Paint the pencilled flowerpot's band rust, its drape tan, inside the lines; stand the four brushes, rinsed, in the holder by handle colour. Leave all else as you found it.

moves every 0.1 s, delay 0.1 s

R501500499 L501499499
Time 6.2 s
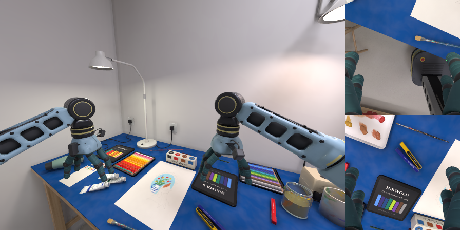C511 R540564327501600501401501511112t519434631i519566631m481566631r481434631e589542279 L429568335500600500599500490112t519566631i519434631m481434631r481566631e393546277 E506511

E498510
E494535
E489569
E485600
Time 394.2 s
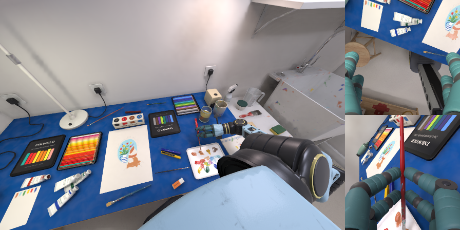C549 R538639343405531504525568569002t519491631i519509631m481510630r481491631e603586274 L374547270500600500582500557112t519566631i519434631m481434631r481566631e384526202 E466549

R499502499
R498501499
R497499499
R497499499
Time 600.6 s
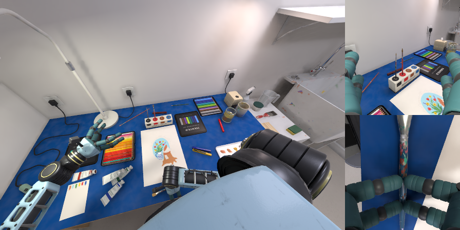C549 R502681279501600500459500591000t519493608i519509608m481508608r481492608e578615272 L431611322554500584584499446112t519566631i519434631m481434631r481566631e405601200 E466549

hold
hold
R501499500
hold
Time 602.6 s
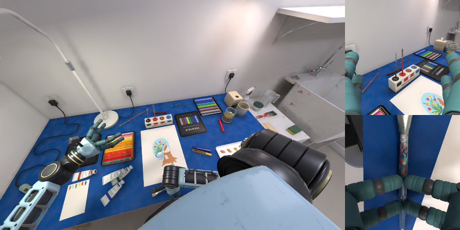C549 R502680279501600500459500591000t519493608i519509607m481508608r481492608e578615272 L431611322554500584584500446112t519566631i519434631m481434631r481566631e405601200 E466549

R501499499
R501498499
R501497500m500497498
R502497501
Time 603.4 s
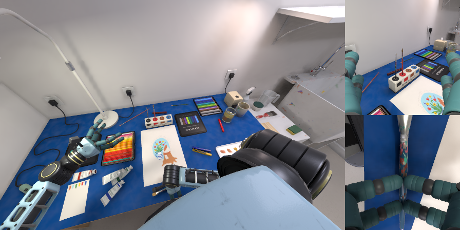C549 R503678279501600500459500591000t519493608i519509607m481508608r481492608e579615272 L431611322554500584584500446112t519566631i519434631m481434631r481566631e405601200 E466549

R502495500
R501495499
R501495499
R500496500
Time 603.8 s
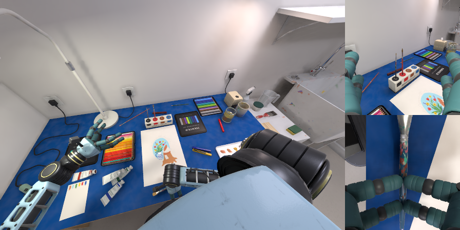C549 R503677279501600500459500591000t519493608i519509607m481508608r481492608e579615273 L431611322554500584584499446112t519566631i519434631m481434631r481566631e405601200 E466549

R501497501
hold
R501499500
hold
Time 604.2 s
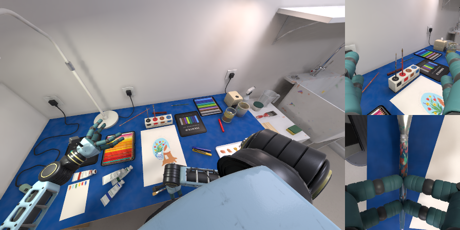C549 R503676279501600500459500591000t519493608i519509607m481508608r481492608e579614273 L431611322554500584584499446112t519566631i519434631m481434631r481566631e405601200 E466549

hold
R502499501500499500500i500499500
R504499503500497500500
R507498505500495500500
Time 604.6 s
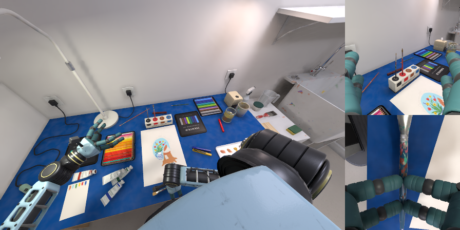C549 R504676279501600500458500591000t519493608i519509608m481508608r481492608e580614273 L431611322554500584584500446112t519566631i519434631m481434631r481566631e405601200 E466549

R509498508500493500500
R512499510500491500500
R514499513500490500500t500501499
R516499515500488500500
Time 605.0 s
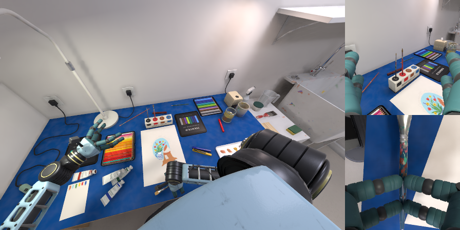C549 R506675282501600500451500587000t519493608i519509608m481508608r481492608e583612276 L431611322554500584584500446112t519566631i519434631m481434631r481566631e405601200 E466549

R517499517500488500500
R517499517500488500500
R517500516500488500500
R517499516500488500500
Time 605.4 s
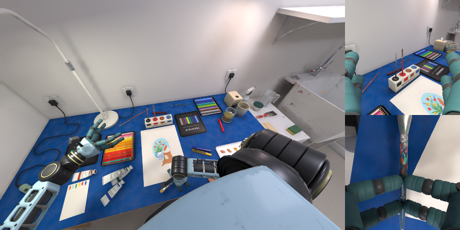C549 R512675288501600500439500579000t519493608i519509608m481508608r481492608e588608282 L431611322554500584584500446112t519566631i519434631m481434631r481566631e405601199 E466549

R517499516500488500500
R516499516500488500500r500501499
R515499516500488500500
R515499516500488500500t500502500i500498499m500497499r500503499
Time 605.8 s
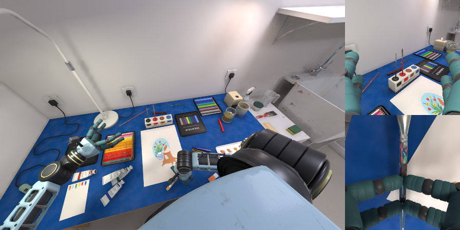C549 R517675293501600501429500570000t519493608i519508608m481507607r481492607e592603287 L431611322554500584584500446112t519566631i519434631m481434631r481566631e405601199 E466549

R515500515500487500500m500498499
R497500496500502500500i500498499m500498499
Ri500498499m500497499r500503499
Rt500501499i500497499
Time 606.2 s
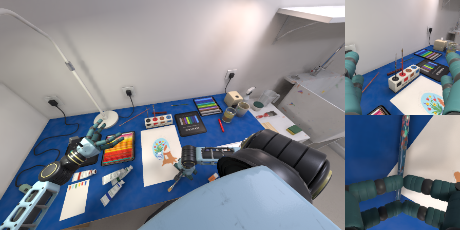C549 R519675296501600500424500565000t519494608i519508607m481506608r481493608e593602288 L431611322554500584584500446112t519566631i519434631m481434631r481566631e405601199 E466549

hold
Rt500502499
R502500500t500501499i500498499
R504500502t500498500i500501500m500501499r500499499
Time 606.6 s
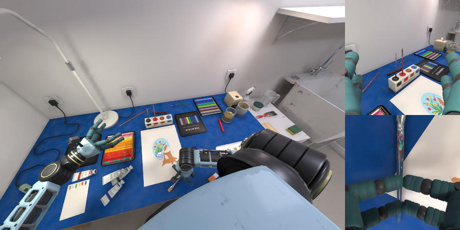C549 R518675295501600501426500567000t519495608i519507608m481506608r481493608e592603288 L431611322554500584584500446112t519566631i519434631m481434631r481566631e405601200 E466549

R507500505500501500500t500492501i500506501m500507501r500494501
R512500509t500490501i500509501m500510501r500491501
R517500514500502500500
R523500518
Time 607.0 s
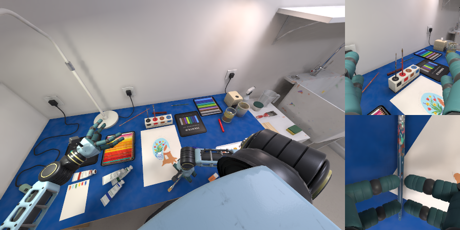C549 R520675297501600500427500568011t519486609i519513609m481513609r481487609e595600289 L431611322554500584584500446112t519566631i519434631m481434631r481566631e405601199 E466549

R526500520500502500500
R527502520
R524504519
R519506517
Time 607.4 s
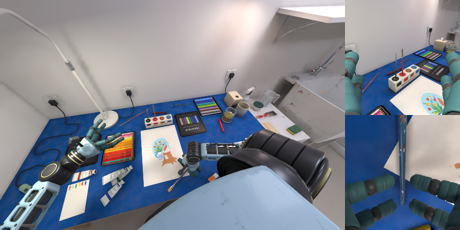C549 R528676304501600500428500570016t519484609i519516609m481516609r481484609e600593292 L431611322554500584584500446112t519566631i519434631m481434631r481566631e405601199 E466549

R514507514
R510506510
R506504506
hold
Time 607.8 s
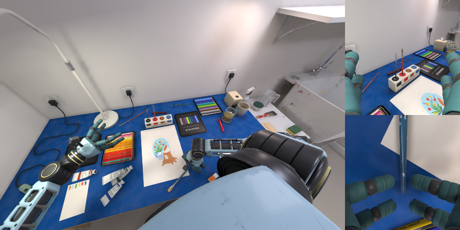C549 R533678309501600500428500570016t519484609i519516609m481516609r481484609e601591293 L431611322554500584584500446112t519566631i519434631m481434631r481566631e405601199 E466549

hold
hold
R501500500
R502501501500501500500
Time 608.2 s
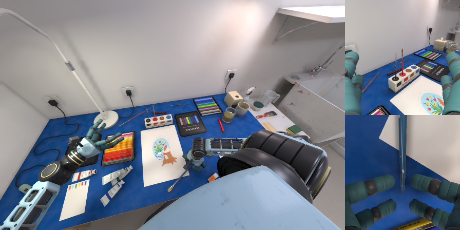C549 R533678309501600500428500570016t519484609i519516609m481516609r481484609e601591293 L431611322554500584584500446112t519566631i519434631m481434631r481566631e405601199 E466549

R503503502
R503505502
R503506502
R502505501
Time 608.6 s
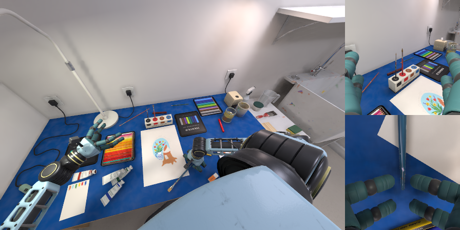C549 R534679310501600500429501570016t519484609i519516609m481516609r481484609e601591293 L431611322554500584584500446112t519566631i519434631m481434631r481566631e405601199 E466549

R502504501
hold
R500501499
hold
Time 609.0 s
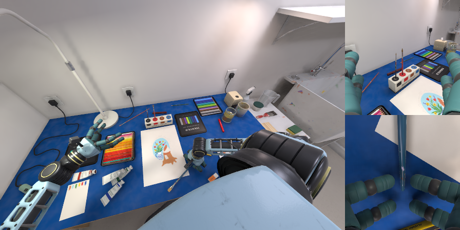C549 R535681311501600500429501570016t519484609i519516609m481516609r481484609e601591293 L431611322554500584584500446112t519566631i519434631m481434631r481566631e405601199 E466549

hold
hold
hold
hold
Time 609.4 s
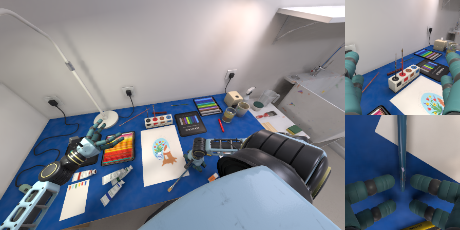C549 R535681310501600500429501570016t519484609i519516609m481516609r481484609e601591293 L431611322554500584584500446112t519566631i519434631m481434631r481566631e405601199 E466549

R500500499
R500501499
hold
hold
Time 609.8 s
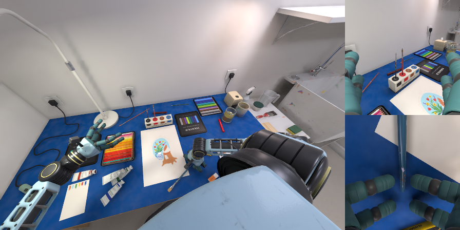C549 R535681310501600500429501570016t519484609i519516609m481516609r481484609e601592293 L431611322554500584584500446112t519566631i519434631m481434631r481566631e405601199 E466549

R501501500
hold
R500501499
R500501499
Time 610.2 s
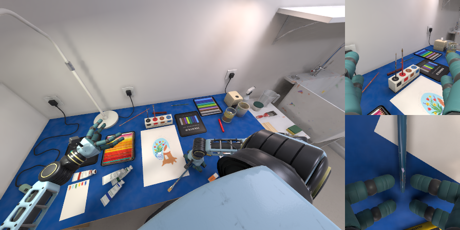C549 R535682311501600500429501570016t519484609i519516609m481516609r481484609e601592293 L431611322554500584584500446112t519566631i519434631m481434631r481566631e405601199 E466549

R500501499
Rt500505500i500495500m500495500r500505500
hold
Rt500505500i500495500m500495500r500505500
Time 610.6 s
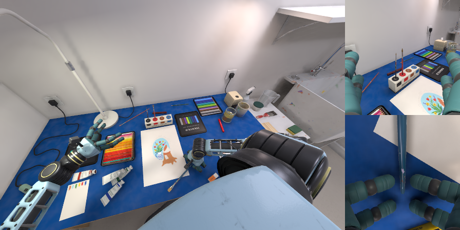C549 R535682310501600500429501570012t519486609i519514609m481514609r481486609e600592293 L431611322554500584584500446112t519566631i519434631m481434631r481566631e405601199 E466549

Rt500505500i500495500m500495500r500505500
Rt500505500i500495500m500495500r500505500
R500500499t500505500i500495500m500495500r500505500
Rt500504500i500495500m500495500r500505500
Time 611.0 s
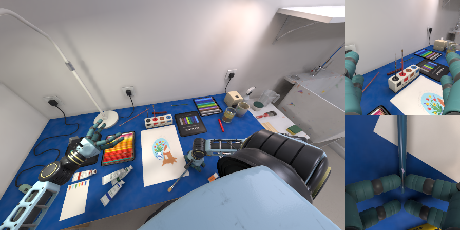C549 R535682310501600500429501570000t519492609i519509609m481508609r481492609e600592293 L431611322554500584584500446112t519566631i519434631m481434631r481566631e405601199 E466549

R500501499t500501499i500499499m500499499r500501499
Rt500501498i500497497m500497497r500503497
hold
Rt500503498i500495497m500496497r500504497
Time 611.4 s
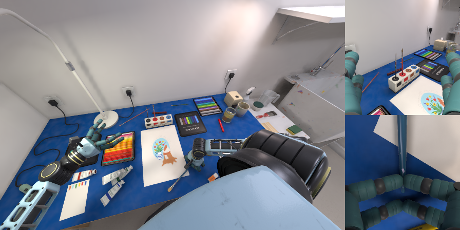C549 R535682311501600500429501570000t519493609i519508609m481506609r481494609e600592293 L431611322554500584584500446112t519566631i519434631m481434631r481566631e405601199 E466549

Ri500496498
hold
R501500499
hold
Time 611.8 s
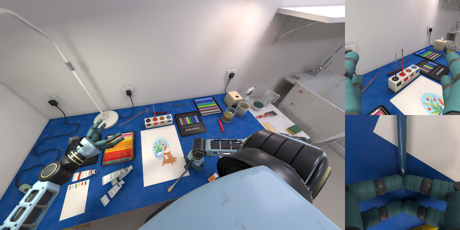C549 R535682310501600500429501570000t519494608i519507608m481506608r481494608e600592293 L431611322554500584584500446112t519566631i519434631m481434631r481566631e405601199 E466549

hold
hold
R501499499
hold
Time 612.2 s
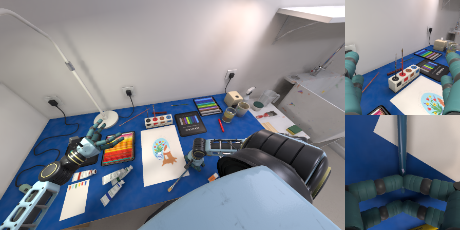C549 R535682310501600500429501570000t519494608i519507608m481506608r481494608e601592293 L431611322554500584584500446112t519566631i519434631m481434631r481566631e405601199 E466549

R500499499
hold
R500499499
R500498500
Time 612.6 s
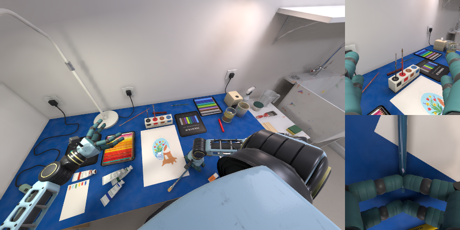C549 R535682310501600500429501570000t519494608i519507608m481506608r481494608e601592293 L431611322554500584584500446112t519566631i519434631m481434631r481566631e405601199 E466549

hold
R500498500
R500498499
R501497499
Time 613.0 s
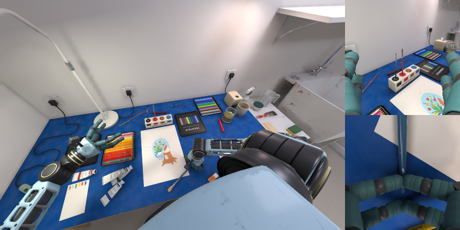C549 R535681311501600500429501570000t519494608i519507608m481506608r481494608e601592293 L431611322554500584584500446112t519566631i519434631m481434631r481566631e405601199 E466549

R501497499
R500496499
hold
R500496499
